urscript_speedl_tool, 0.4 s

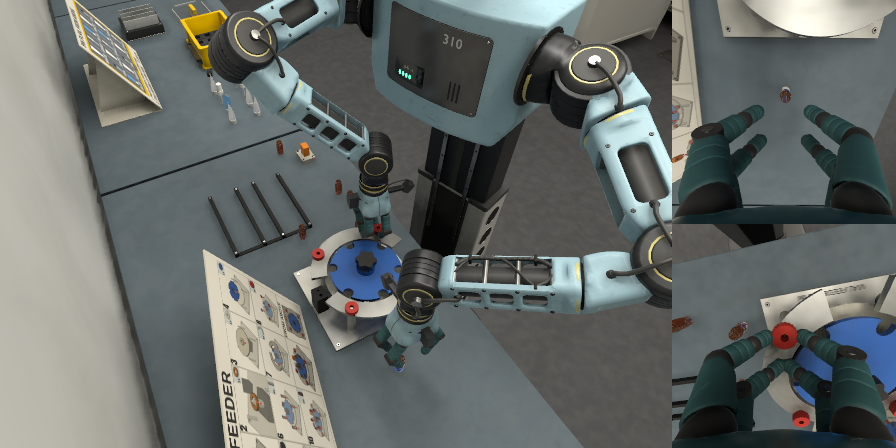R 63 810 682, 0 100 0, 30 0 -95, 21, tips 18 -18 130, 19 20 131, -19 5 130, -19 -5 130. L 114 789 382, 0 100 0, 89 0 46, 40, tips 19 28 131, 19 -29 131, -19 -28 131, -19 28 131. Base. Camera 1753, -1 76 65, 100 2 0

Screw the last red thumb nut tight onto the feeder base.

speedl(in_tool([0.003, -0.013, -0.001, 0.01, 0.00, 0.74]), a=5) # right
rq_move(241) # right
set_thumb([0.000, 0.000, 0.000]) # right
set_index([0.000, 0.000, 0.000]) # right
set_middle([0.000, 0.000, 0.000]) # right
set_ring([0.000, 0.000, 0.000]) # right
speedl(in_tool([0.000, 0.000, 0.000, 0.00, 0.00, 0.00]), a=5) # left
rq_move(163) # left
set_thumb([0.000, 0.000, 0.000]) # left
set_index([0.000, 0.000, 0.000]) # left
set_middle([0.000, 0.000, 0.000]) # left
set_ring([0.000, 0.000, 0.000]) # left
set_base([0.000, 0.000, 0.000])
